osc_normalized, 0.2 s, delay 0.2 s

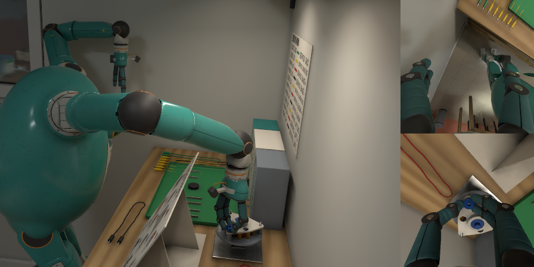R 410 -469 100, 0 -1 -100, -30 95 -1, 11, tips 0 -14 146, 12 15 146, -12 15 146. L 253 375 299, 0 0 -100, 0 -100 0, 126, tips 0 75 145, 12 -74 147, -12 -74 147. Base. Camera -51 -1385 691, 34 89 -31, 94 -34 7

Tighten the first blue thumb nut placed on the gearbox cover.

[0.003, 0.001, -0.003, -0.008, 0.004, -0.012, 1.00, 0.000, 0.000, 0.000, 0.000, 0.000, 0.000, 0.000, 0.000, 0.000, 0.000, 0.000, 0.000, 0.000, 0.000, 0.000, -1.00, 0.000, 0.000, 0.000, 0.000, 0.000, 0.000, 0.000, 0.000, 0.000, 0.000, 0.000, 0.000]
